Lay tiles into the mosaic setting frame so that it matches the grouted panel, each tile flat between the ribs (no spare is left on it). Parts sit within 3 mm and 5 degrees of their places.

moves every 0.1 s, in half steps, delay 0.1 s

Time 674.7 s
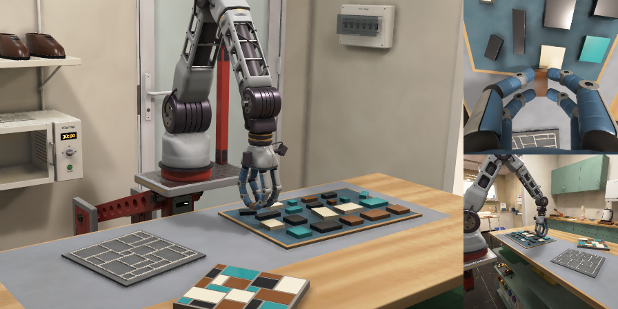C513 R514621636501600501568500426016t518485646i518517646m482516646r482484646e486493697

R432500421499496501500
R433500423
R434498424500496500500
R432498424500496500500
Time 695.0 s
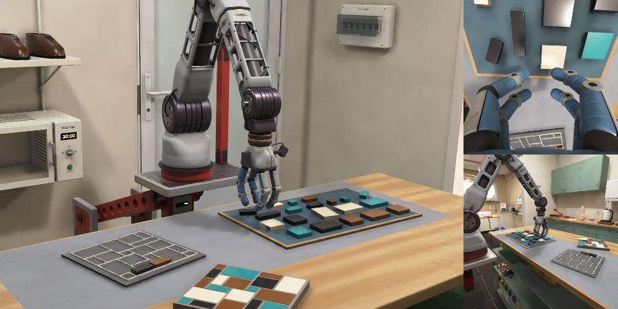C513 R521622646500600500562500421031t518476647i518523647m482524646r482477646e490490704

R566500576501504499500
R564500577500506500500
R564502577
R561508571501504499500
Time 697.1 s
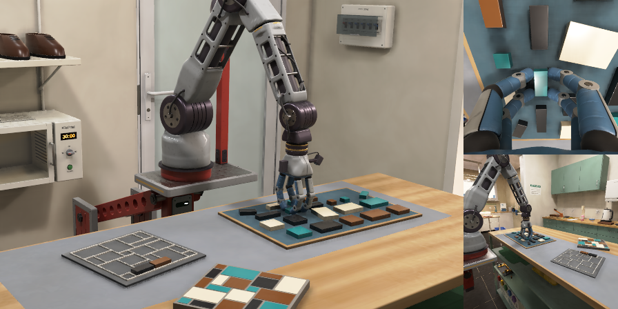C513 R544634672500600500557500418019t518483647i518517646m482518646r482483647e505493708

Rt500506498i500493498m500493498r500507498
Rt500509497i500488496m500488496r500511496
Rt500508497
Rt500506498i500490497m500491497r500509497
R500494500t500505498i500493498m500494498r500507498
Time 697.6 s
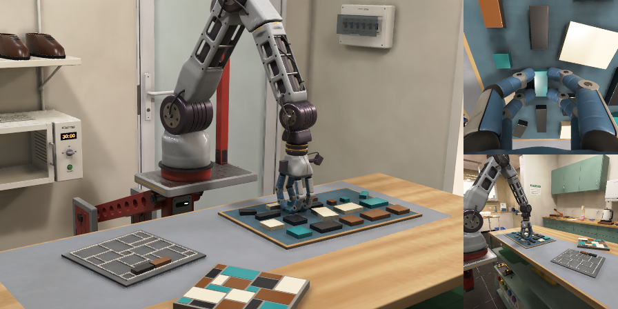C513 R544634672500600500557500418017t518484646i518517646m482516646r482484646e505493708

R500486500t500504498i500494498m500495498r500505498
R500474500t500503499i500495499m500496499r500504499
R500462500m500496499
R493454493500496500500t500505499i500492498m500493498r500507498
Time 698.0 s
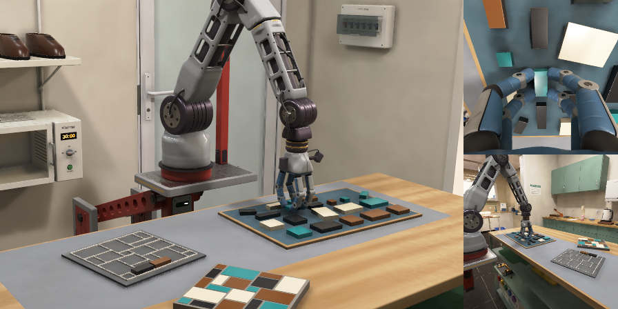C513 R544630672500600500557500418018t518484646i518517647m482517646r482483646e502491711

R482452481500488500500t500506498i500492497
R467462465500480500500t500505498i500493497m500494498
R453480453500472500500t500504499i500495498m500496499r500505499
R445496445501466501500t500502499i500496499m500497499r500503499
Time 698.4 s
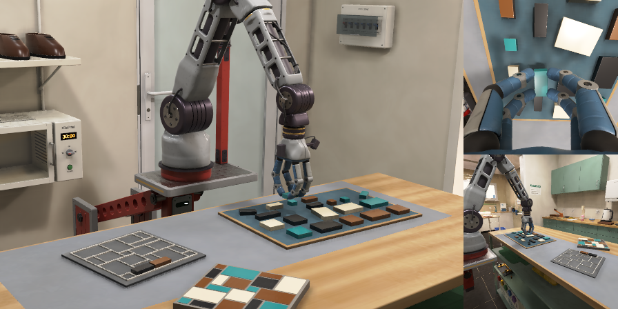C513 R539622667501600500565500424017t518484647i518517646m482517646r482484646e495488712

R441500443500464503500i500497499
R442500442499466501500m500498499r500502499
R442500442500466500500t500502499i500497499
R442500442500466500500t500504499i500495498m500496499r500505498
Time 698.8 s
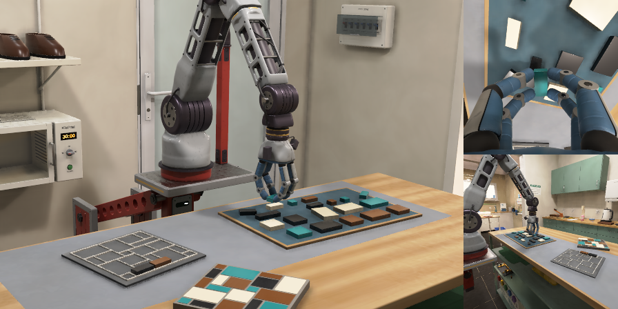C513 R526621655500600500583500444018t518483647i518517647m482517646r482483647e490489706

R442500442499464501500t500506498i500492497m500493497r500508497
R442500442499464501500t500507498i500490497m500490497r500510497
R444502443500466500500r500509497
R442500444500466500500m500491498
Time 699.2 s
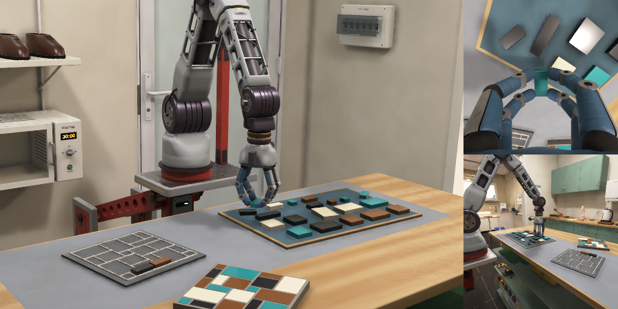C513 R514622642500600501594500467017t518484646i518517646m482517646r482484646e485491700

R442500444499464501500t500505498i500492497m500493498r500507498
R442500442499464501500t500504498i500494497m500495498r500505498
R442500442499466501500t500503499i500495499m500496499r500504499
R442500442500466500500t500502499i500496499m500497499r500503499
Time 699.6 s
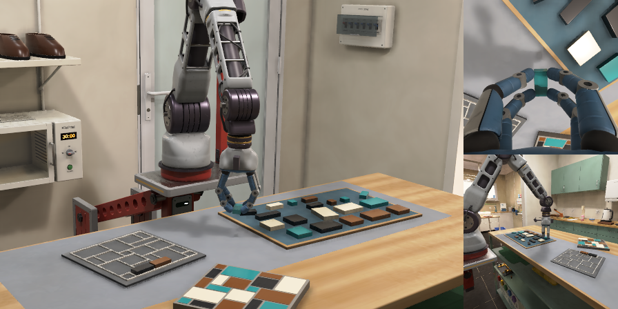C513 R502622630500600501600500492017t518484646i518517646m482517646r482484646e481493693

R442500442500466500500t500505499i500493498m500494498r500506498
R442502442499466501500t500506498i500492497m500493497r500507497
R444500443499464501500t500505498
R444500443500464500500i500494497m500495498r500506498
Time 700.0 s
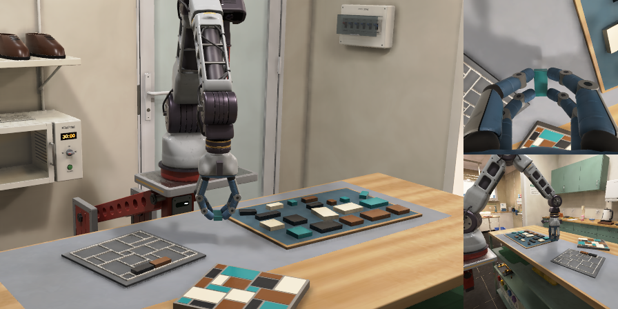C513 R489622617500600500598500518017t518484647i518517646m482517646r482484646e475497686

R442500442500466500500t500504499i500494498r500505499
R442500442499466501500t500506498i500492497m500493498r500507498
R442500442499466501500t500508497i500488496m500489496r500511496
R444498443500466500500
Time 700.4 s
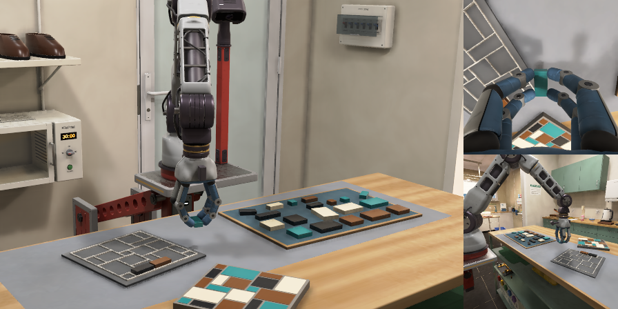C513 R477622605500600500590500543017t518484646i518517646m482517646r482484646e470502679

R442500442500464500500t500507498i500490497m500491497r500510497
R444500443499466501500t500506498r500509497
R445500445499468501500r500508497
R452506452499472499500i500492498m500493498r500507498
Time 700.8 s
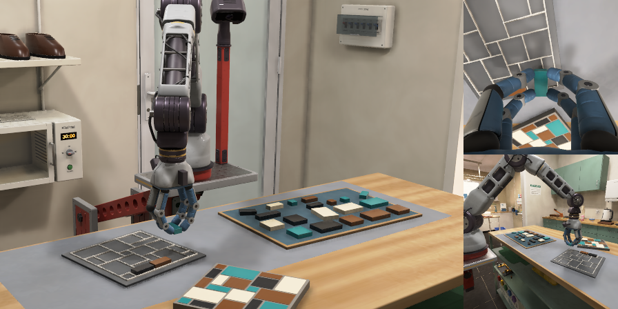C513 R465621592500600500577500564017t518484646i518517646m482516646r482484646e464509671

R462520462500476500500t500505498i500493498m500494498r500506498
R477530475499484501500t500504499i500494498m500495499
R490536490i500494498r500505499
R499528499t500503499i500495498m500496499r500504499
